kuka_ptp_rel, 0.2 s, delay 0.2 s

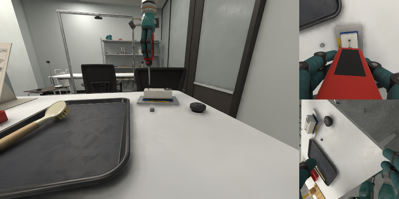R joints 135 116 -98 124 -50 58 -41, 437 -258 962, 23 60 -77, -27 -72 -64, 109, tips 0 -64 145, 12 63 146, -12 62 147. L joints 126 55 -76 54 -82 102 39, 654 234 967, 0 0 -100, 98 18 0, 35, tips 0 27 145, 12 -26 146, -12 -26 146. Torso joints 354. Base. Head 22 17. Camera 178 35 920, 88 36 -30, 38 -93 0

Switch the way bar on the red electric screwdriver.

R: GRIP(109.4)
L: PTP_REL {A1 -0.08, A2 0.10, A3 -0.08, A4 0.34, A5 -0.11, A6 -0.27, A7 2.45}
L: GRIP(20.6)
